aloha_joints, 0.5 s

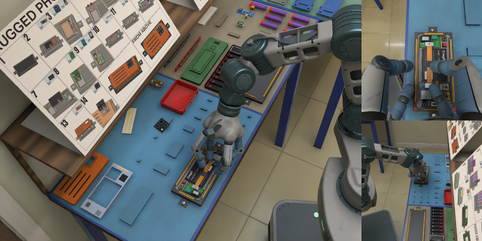R joints 82 -78 12 111 -37 39 93, 476 -29 54, 21 45 -87, 39 -85 -35, 49, tips 0 -34 157, 34 0 157, 0 33 157, -34 0 157. Torso joints 464. Base. Camera 435 551 1061, 12 -58 -81, -99 -10 -8
[1.440, -1.360, 0.218, 1.940, -0.643, 0.679, 1.618, 0.30, 0.000, -0.034, 0.157, 0.034, 0.000, 0.157, 0.000, 0.033, 0.157, -0.034, 0.000, 0.157, 0.464, 0.000, 0.000, 0.000]

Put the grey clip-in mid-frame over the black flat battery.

[1.409, -1.303, 0.218, 1.871, -0.697, 0.742, 1.664, 0.32, 0.000, -0.035, 0.157, 0.035, 0.000, 0.158, 0.000, 0.035, 0.158, -0.035, 0.000, 0.157, 0.464, 0.000, 0.000, 0.000]
